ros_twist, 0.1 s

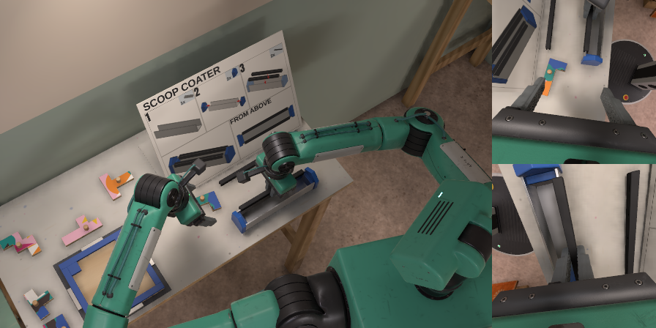R 444 172 52, 0 -1 -100, 94 34 0, 11. L 401 368 144, 15 -47 -87, -95 -31 0, 90. Base. Camera -168 481 1498, 43 -16 -89, -23 -97 6

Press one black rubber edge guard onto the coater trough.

right_twist: {linear: {x: 0.004, y: -0.001, z: -0.016}, angular: {x: 0.00, y: 0.00, z: 0.00}}
right_gripper: {position: 0.000}
left_twist: {linear: {x: 0.000, y: 0.000, z: 0.000}, angular: {x: 0.00, y: 0.00, z: 0.00}}
left_gripper: {position: 0.090}
cmd_vel: {linear: {x: 0.000, y: 0.000}, angular: {z: 0.00}}
